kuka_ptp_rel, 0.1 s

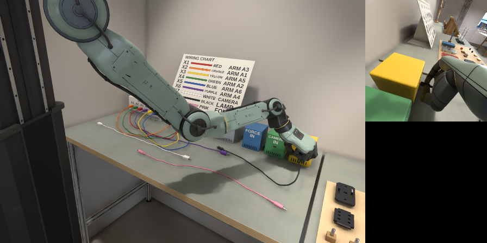R joints -32 40 58 -28 -67 79, 772 351 42, 21 31 -93, 81 -58 -1, 0, tips 21 42 128, 25 66 131, 8 54 76, -14 52 67. Torso joints 662. Base. Camera 351 -508 493, -7 93 -36, 99 9 4

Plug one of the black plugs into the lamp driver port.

PTP_REL {A1 -0.05, A2 -0.02, A3 0.14, A4 0.00, A5 -0.10, A6 0.01}
GRIP(0.6)
